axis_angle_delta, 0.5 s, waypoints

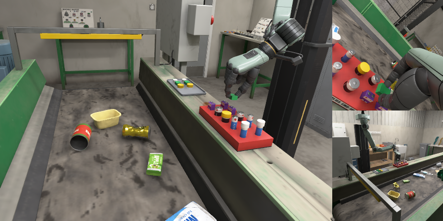R 519 366 305, 12 -20 -97, 99 -4 13, 7, tips 19 38 148, 21 74 150, 8 53 76, -13 51 68. Base. Camera 997 1055 590, -29 -86 -41, -95 30 5

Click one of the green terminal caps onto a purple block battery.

position: -0.3 0.6 -2.3; rotation: 0.86 0.28 0.42 0.3; gripper: 0.0; thumb: 0.2 1.5 -0.5; index: 0.3 -1.4 -0.5; middle: 0.0 0.0 0.0; ring: 0.0 0.0 0.1
base: 0.0 0.0 0.0
